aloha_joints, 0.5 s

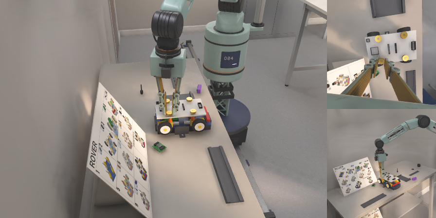R joints 29 54 61 0 65 166, 903 -482 124, 0 0 -100, 26 97 0, 23. Torso joints 104. Base. Camera 1847 -574 798, -81 6 -58, 9 100 -3
[0.505, 0.947, 1.069, 0.002, 1.126, 2.899, 0.13, 0.104, 0.000, 0.000, 0.000]

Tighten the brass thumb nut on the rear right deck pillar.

[0.505, 0.946, 1.070, 0.003, 1.123, 2.747, 0.22, 0.104, 0.000, 0.000, 0.000]
